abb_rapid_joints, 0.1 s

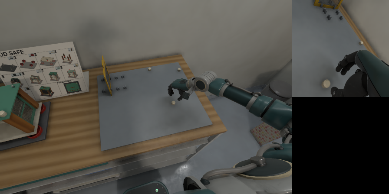R joints 22 66 -42 98 69 -40 -6, 508 -303 84, 0 0 -100, 88 47 0, 35, tips 15 22 124, 24 72 125, 6 72 125, -10 40 66, -21 39 60. Torso joints 847. Base. Head -16 55. Camera 122 -26 708, 56 -16 -82, -27 -96 0
MoveAbsJ [22.1,66.0,-42.0,97.7,68.8,-39.5,-6.2], vmax, fine, tool0;
g_MoveTo 35.0;
Set_thumb [14.8,21.7,124.2];
Set_index [23.8,71.5,125.2];
Set_middle [6.4,71.9,125.1];
Set_ring [-9.9,40.2,65.8];
Set_little [-21.4,39.1,60.0];
Set_torso [847.2];
Set_base [0.0,0.0,0.0];
Set_head [-15.9,54.6];

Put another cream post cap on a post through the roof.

MoveAbsJ [21.2,64.5,-42.6,95.8,68.0,-37.9,-7.1], vmax, fine, tool0;
g_MoveTo 35.1;
Set_thumb [14.8,22.4,124.5];
Set_index [23.7,71.4,124.9];
Set_middle [6.4,72.0,124.8];
Set_ring [-9.9,40.2,65.6];
Set_little [-21.1,38.4,59.5];
Set_base [-0.1,0.0,0.0];
